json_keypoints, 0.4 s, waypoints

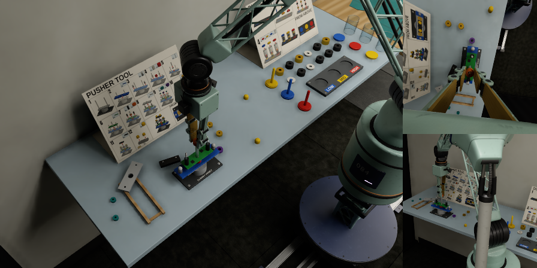R 650 -421 182, 0 0 -100, 0 100 0, 26. Base. Camera 1187 209 1197, -42 -48 -77, -75 66 0
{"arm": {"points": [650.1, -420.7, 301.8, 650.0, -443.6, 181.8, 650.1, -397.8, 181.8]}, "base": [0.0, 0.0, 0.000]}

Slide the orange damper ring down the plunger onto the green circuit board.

{"arm": {"points": [650.0, -420.3, 244.3, 650.0, -430.3, 124.3, 650.0, -410.3, 124.3]}, "base": [0.1, 0.0, 0.000]}
